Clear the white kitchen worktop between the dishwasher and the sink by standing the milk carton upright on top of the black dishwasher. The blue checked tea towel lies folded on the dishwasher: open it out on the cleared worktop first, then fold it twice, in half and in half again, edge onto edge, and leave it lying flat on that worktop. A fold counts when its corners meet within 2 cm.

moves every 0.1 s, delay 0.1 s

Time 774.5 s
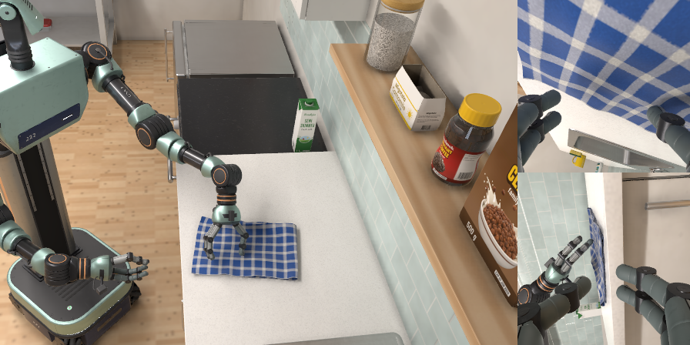C543 R443817477597514522485599500024t500479645i512520646m488520647e323816512 L504812491506577436591522535085t500552645i512450647m488450647e439772579

L490487503500498498500
L491489503
L494493502500499499500
L497495501
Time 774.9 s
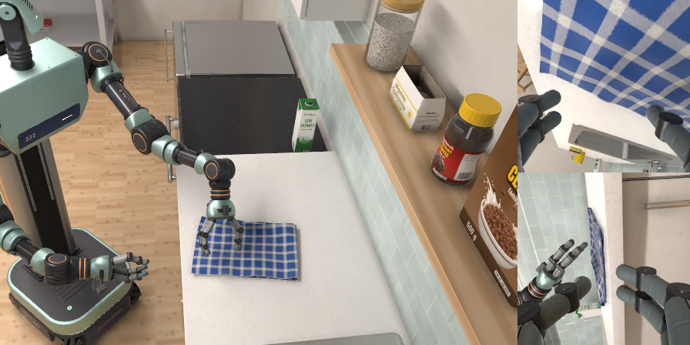C543 R443817477597514522485599500024t500479645i512520646m488520647e323816512 L500808492509577437590520538085t500551646i512450647m488450647e435778580

hold
L499499501
hold
Lt500496500i500503500m500504500
L497499499t500488500i500511500m500512500
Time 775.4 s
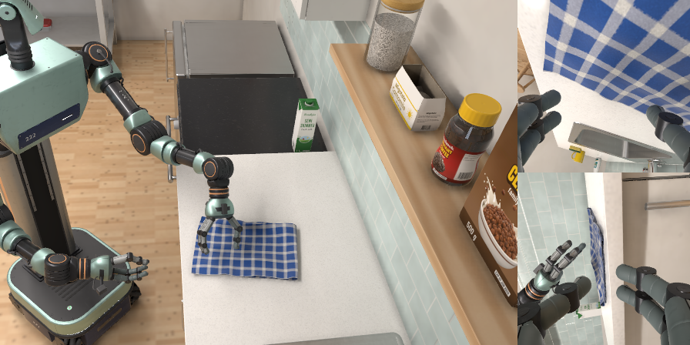C543 R443817477597515522485599500024t500479645i512520646m488520647e323816512 L500807492510577437590520538085t500551646i512450647m488450647e434778580

L495499497501500499500i500511500m500512500
L493500494502500499500i500511500m500512500
L491500492502501499500t500496500i500512500m500512500
L489499491503501499500t500495500i500512500m500512500
